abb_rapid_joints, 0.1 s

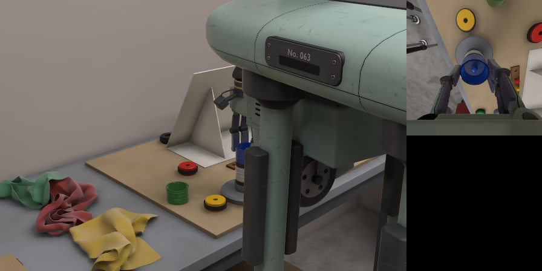R joints 88 104 -72 128 -69 95 -45, 558 -129 140, 1 -1 -100, 100 -4 1, 54. Torso joints 585. Base. Camera -424 534 613, 82 -45 -35, -49 -87 -2
MoveAbsJ [87.8,103.6,-72.1,127.6,-68.9,95.5,-44.8], vmax, fine, tool0;
g_MoveTo 54.0;
Set_torso [585.3];
Set_base [0.0,0.0,0.0];

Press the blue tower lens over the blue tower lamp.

g_MoveTo 70.2;
Set_base [0.0,0.1,0.0];
